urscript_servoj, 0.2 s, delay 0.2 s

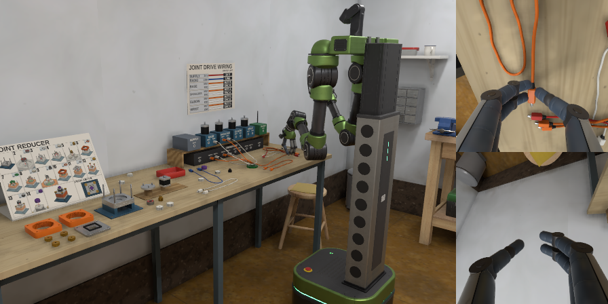R joints 23 3 138 -46 -81 -97, 492 -495 1091, 69 -41 -60, 34 91 -23, 25, tips 0 -21 145, 12 20 146, -12 20 146. L joints -41 1 116 -17 -80 -152, 428 -44 863, -1 -5 -100, 98 -19 0, 6, tips 0 13 144, 12 -9 146, -12 -12 146. Torso joints 599. Base. Camera -909 1972 1443, 65 -72 -24, -74 -67 0
servoj([0.3955, 0.0508, 2.4021, -0.8043, -1.4055, -1.6976]) # right
rq_move(205) # right
set_thumb([0.000, -0.021, 0.145]) # right
set_index([0.012, 0.020, 0.146]) # right
set_middle([-0.012, 0.020, 0.146]) # right
servoj([-0.7096, 0.0165, 2.0193, -0.2938, -1.3934, -2.6500]) # left
rq_move(243) # left
set_thumb([0.000, 0.013, 0.144]) # left
set_index([0.012, -0.009, 0.146]) # left
set_middle([-0.012, -0.012, 0.146]) # left
set_torso([0.599])
set_base([0.000, 0.000, 0.0000])

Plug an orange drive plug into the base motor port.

rq_move(206) # right
set_index([0.012, 0.020, 0.147]) # right
servoj([-0.6445, 0.1015, 2.2167, -0.3832, -1.6418, -2.5943]) # left
rq_move(255) # left
set_thumb([0.000, 0.001, 0.139]) # left
set_index([0.012, 0.001, 0.142]) # left
set_middle([-0.012, 0.001, 0.141]) # left
